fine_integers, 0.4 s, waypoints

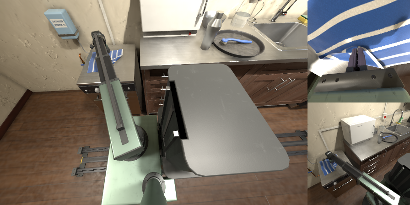R 314 -742 756, -1 1 -100, -10 -100 -1, 3. Base. Camera -49 102 1335, -3 -52 -85, -100 7 0
31407,-74229,75621,-31270,1541,151,252,0,0,0

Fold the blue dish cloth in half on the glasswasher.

40842,-70497,75630,-29960,-9326,102,519,-19,-7,1
